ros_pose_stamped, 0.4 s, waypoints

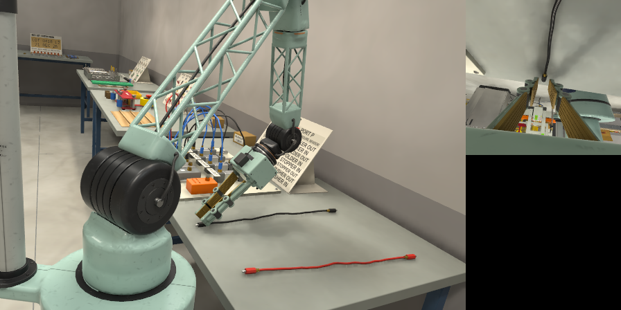R 382 -132 40, -35 61 -71, -87 -50 0, 30. Base. Camera -617 -176 534, 96 -1 -29, 3 -99 13
pose: {position: {x: 0.3820, y: -0.1321, z: 0.0405}, orientation: {x: -0.801, y: 0.463, z: 0.328, w: 0.189}}
gripper: {position: 0.0298}
base: {forward: 0.0000, left: 0.0000, turn_left: 0.000}

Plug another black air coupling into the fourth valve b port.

pose: {position: {x: 0.3799, y: -0.1301, z: 0.0314}, orientation: {x: -0.802, y: 0.464, z: 0.326, w: 0.188}}
base: {forward: 0.0001, left: 0.0000, turn_left: 0.000}
